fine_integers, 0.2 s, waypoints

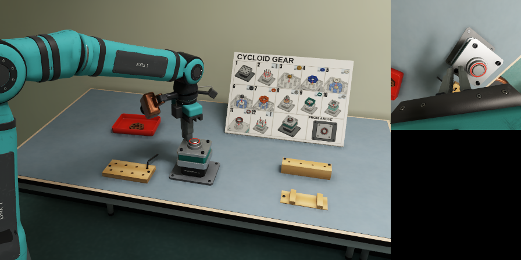R 579 -361 111, 0 0 -100, -76 -65 0, 14. Camera -499 -557 749, 86 14 -49, 15 -99 -1
57901,-36141,11053,-28542,13106,-46,1383

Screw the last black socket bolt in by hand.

57911,-36088,11022,-28756,12744,12,1383
